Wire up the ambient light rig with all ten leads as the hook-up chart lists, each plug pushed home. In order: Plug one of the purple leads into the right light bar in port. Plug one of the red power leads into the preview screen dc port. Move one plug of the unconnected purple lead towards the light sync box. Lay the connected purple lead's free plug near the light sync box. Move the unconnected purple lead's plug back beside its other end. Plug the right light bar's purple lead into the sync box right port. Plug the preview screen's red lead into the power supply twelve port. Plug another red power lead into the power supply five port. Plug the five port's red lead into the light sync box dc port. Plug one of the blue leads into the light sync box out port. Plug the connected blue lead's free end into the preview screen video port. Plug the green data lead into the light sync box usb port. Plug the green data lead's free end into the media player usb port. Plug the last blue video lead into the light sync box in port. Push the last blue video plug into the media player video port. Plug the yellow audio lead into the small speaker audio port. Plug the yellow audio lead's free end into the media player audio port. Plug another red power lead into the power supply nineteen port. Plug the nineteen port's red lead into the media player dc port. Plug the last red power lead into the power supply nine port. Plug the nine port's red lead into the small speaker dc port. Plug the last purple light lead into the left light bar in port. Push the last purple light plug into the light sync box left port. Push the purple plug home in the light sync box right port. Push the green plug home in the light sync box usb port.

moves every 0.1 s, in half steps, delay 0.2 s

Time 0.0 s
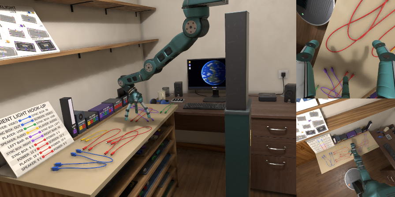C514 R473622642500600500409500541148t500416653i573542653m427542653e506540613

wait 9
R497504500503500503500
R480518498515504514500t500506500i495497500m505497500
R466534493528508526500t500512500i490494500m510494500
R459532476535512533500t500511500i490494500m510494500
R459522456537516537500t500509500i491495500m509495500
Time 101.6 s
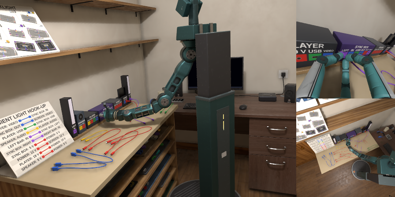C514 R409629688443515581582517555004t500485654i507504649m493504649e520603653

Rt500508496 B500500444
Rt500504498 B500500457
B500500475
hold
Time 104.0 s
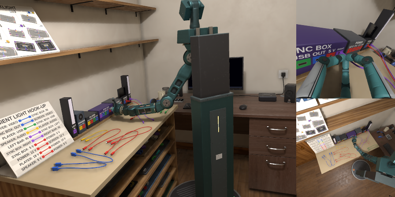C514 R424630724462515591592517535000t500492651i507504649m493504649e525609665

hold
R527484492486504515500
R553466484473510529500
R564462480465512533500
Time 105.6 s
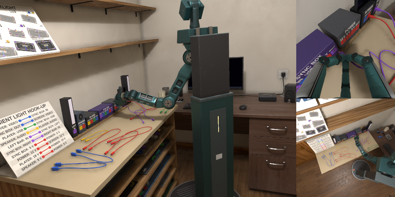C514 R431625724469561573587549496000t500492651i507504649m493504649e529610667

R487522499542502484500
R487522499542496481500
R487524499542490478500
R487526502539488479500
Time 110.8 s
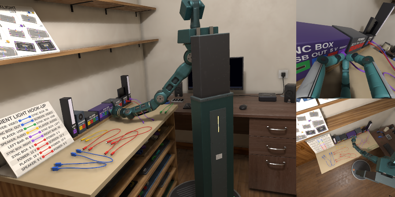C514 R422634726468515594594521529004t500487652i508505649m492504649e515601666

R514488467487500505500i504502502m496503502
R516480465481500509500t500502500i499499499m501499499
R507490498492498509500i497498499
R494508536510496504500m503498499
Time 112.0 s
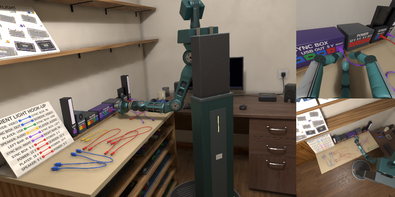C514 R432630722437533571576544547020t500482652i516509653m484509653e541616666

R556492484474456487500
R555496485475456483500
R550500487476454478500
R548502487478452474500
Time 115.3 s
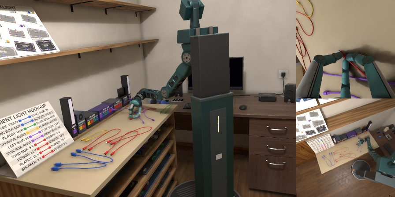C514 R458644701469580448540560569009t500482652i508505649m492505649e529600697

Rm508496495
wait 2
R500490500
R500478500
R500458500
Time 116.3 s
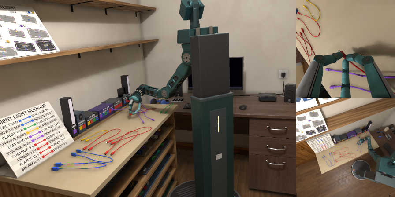C514 R458634702469580449540560569009t500482652i508505649m492505649e530600697

R500486500
hold
hold
hold
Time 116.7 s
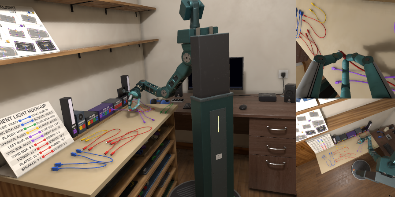C514 R458627702469580448540560569009t500482652i508505649m492505649e529600697

Rt500508500i485491489m515491489
hold
hold
Rt500506499i486492490m514492490
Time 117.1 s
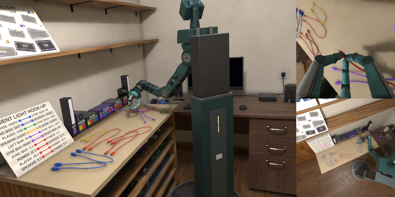C514 R458627702469580448540560569006t500485653i508505649m492505649e529600697

Rt500507498
Rt500509497
hold
hold
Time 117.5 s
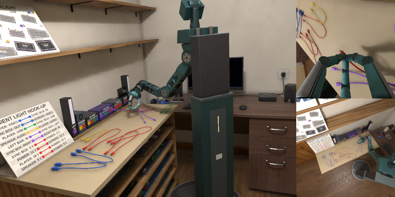C514 R458627702469580448540560569001t500490653i507504649m493504649e529600697

Rt500498499
Rt500497499
Rt500496499
hold
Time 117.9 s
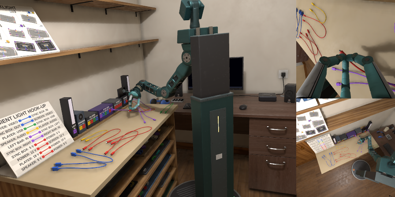C514 R458627702469580448540560569002t500490652i507504649m493504649e529600697

R501500501503504500500t500499501
R499498504510516504500t500502501
R498496509520532508500
R496494513519542506500
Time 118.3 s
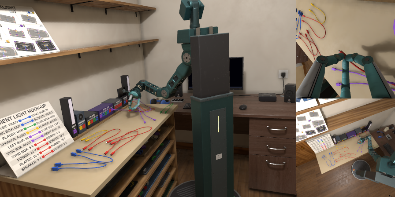C514 R458627702468581451541559569003t500487652i507504649m493504649e529600697

R495496517513546504500t500502499
R492498523506548503500t500504499
R488500527500550503500t500505498
R488502530497550503500t500506498
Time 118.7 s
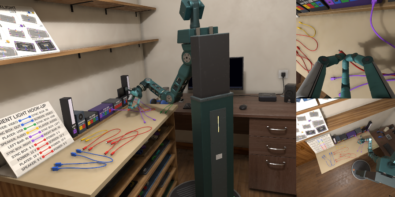C514 R456626706453584473560553560003t500488653i507504649m493504649e537608689

R487502532497550503500
R484504535496550504500t500506497
R482506535493548507500
R479506538493548510500
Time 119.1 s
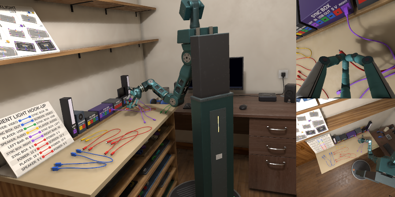C514 R453626713444583491577555532001t500490653i507504649m493504649e543613682

R478506542493548510500
R472508545493548513500
R469514548494548516500
R463516552495546517500
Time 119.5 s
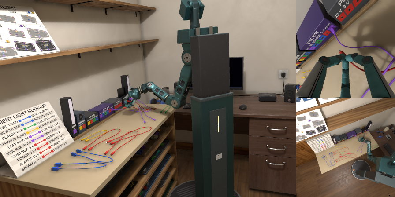C514 R448627722438578507579562501001t500491652i507504649m493504649e545615678

R454518558498542517500
R447516555499530510500
R449514543497516500500
R467508524
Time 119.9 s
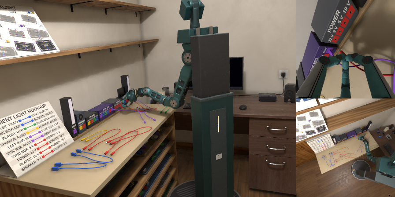C514 R440630735435571525567570475001t500491652i507504649m493504649e542614677

hold
R500500500
hold
hold
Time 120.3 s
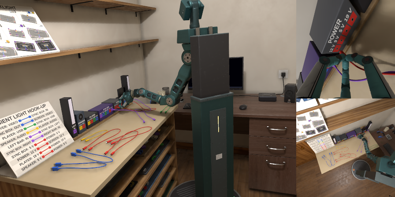C514 R434632739436572527566569471001t500491652i507504649m493504649e536611680

hold
hold
R499500501
R496500502500498497500
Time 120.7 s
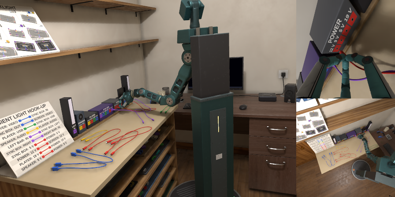C514 R434632739436572527566569471001t500491652i507504649m493504649e536611680

R492500500498496493500
R490500502
R489500503500500497500
R490500505
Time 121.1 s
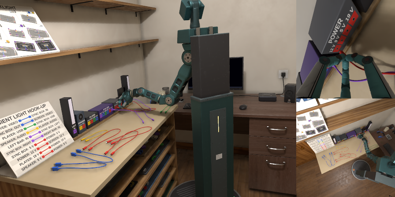C514 R433632739438574525569567472001t500491652i507504649m493504649e534610681

R490500505
R490500505
R490502505t500498500
R487502505t500497501
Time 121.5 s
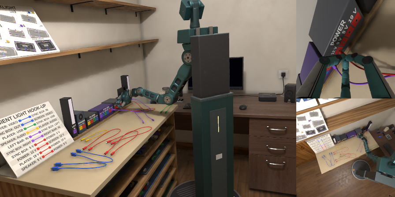C514 R431632740439575526569566472001t500491652i507504649m493504649e532608683

R486500506t500497502
R486498506t500497502
R485498508t500498502
R482498508t500500501
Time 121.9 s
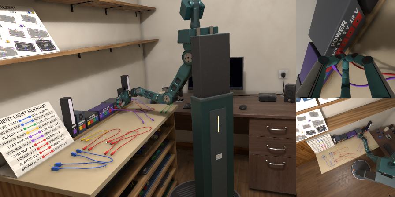C514 R430632741439575525570566472003t500489653i507504649m492504649e531607683

R485498508
R485500508
R497502503t500503497
Rt500504496
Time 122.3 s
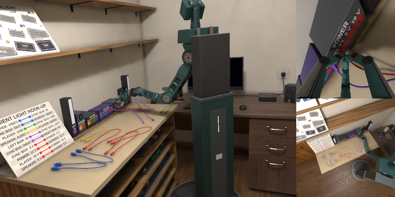C514 R429632741439575525570566472003t500488654i507504649m492504649e530606684

Rt500505495
R496500502500500500500t500505496
Rt500504499
Rt500502501
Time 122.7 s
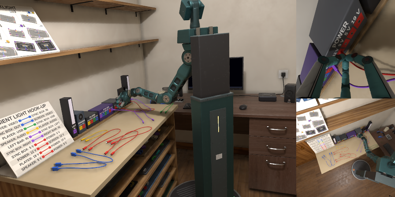C514 R429632741439575525569566472001t500491650i507504648m492504648e530607684

R497500503501500501500t500487503i511507505m489506505
Rt500485502i513508505m487507505
Rt500485502i515509506m486508506
Rt500497500i506504502m492504502
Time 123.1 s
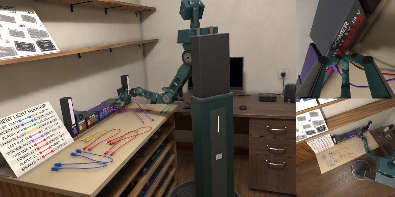C514 R429632741439575526569567472008t500486652i510505650m490506650e530607684

R506492497t500502500i499500500m500500499
R514480494t500503500i497498499m503498499
R523460481503492500500
R535436459507478498500
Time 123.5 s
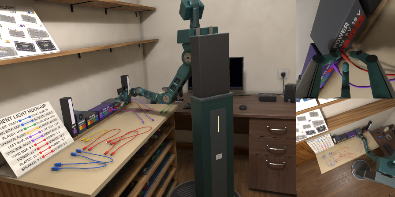C514 R429631741439575526569566472027t500479653i519511653m481511653e530607684

R536422438514464497500
R522420425518452495500
R495424422520448499500
R464432424520448508500
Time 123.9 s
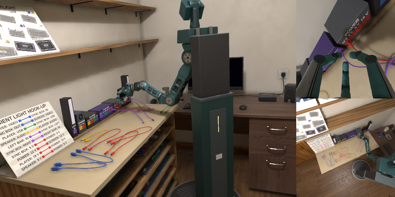C514 R436617731435574519574567491023t500480653i517510653m483510653e535610682

R435444435515456516500
R416460452507468522500
R427476470501482520500
R464490489498492511500
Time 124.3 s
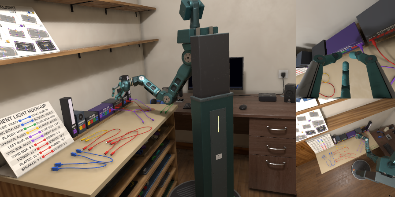C514 R426603715426567505566571524023t500480653i517510653m483510653e531607683

R491496498499498504500
hold
hold
B500500499
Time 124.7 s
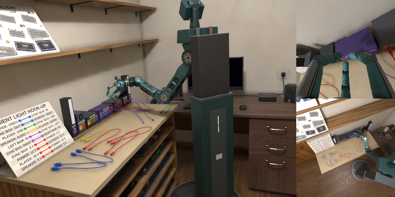C514 R419601713421561501559576528023t500480653i517510653m483510653e526604684

R500502500 B500500495
B500500490
B500500485
B500500480
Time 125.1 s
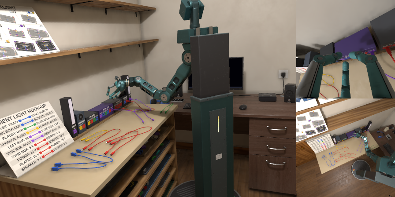C514 R419601714421562502560576527023t500480653i517510653m483510653e526604684

R501500501 B500500475
B500500470
R501500501 B500500465
B500500461
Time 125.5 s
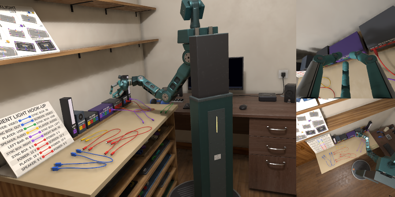C514 R425601724421561507561576523023t500480653i517510653m483510653e529604687

B500500456
R501500501 B500500452
B500500448
B500500444
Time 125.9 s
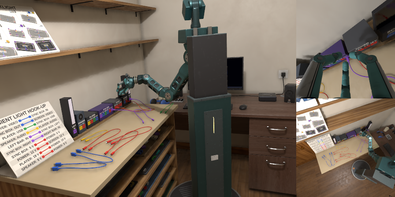C514 R437601742423561516564576515023t500480653i517510653m483510653e535604692

B500500440
B500500437
B500500434
B500500430
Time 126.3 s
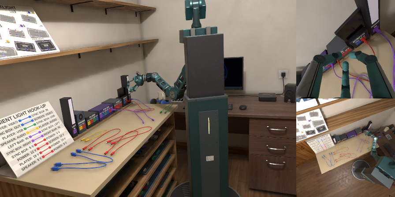C514 R457601765427562529565576504023t500480653i517510653m483510653e545604699

R501498501 B500500427
B500500424
B500500422
B500500420
